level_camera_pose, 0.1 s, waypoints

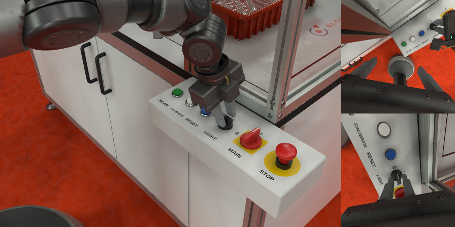R 103 544 643, 25 96 11, 72 -26 64, 23. L -35 387 793, 0 100 0, -7 0 -100, 110. Camera 573, -2 64 77, 100 3 0
R526636411525596511572474564023 L491597448500600500493500400110

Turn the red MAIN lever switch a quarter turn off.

R525635411525596511572474564033
